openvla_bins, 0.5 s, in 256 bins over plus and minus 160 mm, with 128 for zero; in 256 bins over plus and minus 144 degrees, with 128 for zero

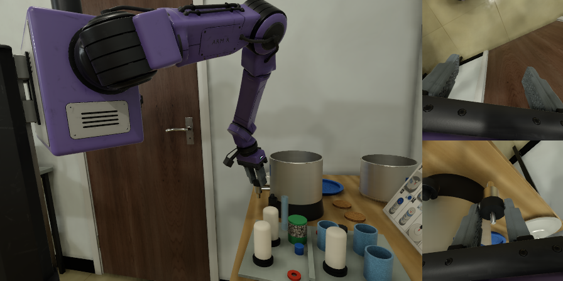R 167 142 858, 32 86 39, -65 -9 76, 35. L -339 -80 1057, 5 98 17, -63 -10 77, 94. Base. Camera 398, -6 -98 -17

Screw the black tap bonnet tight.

128 128 129 130 159 134 86 128 128 128 128 128 128 255 128 128 128
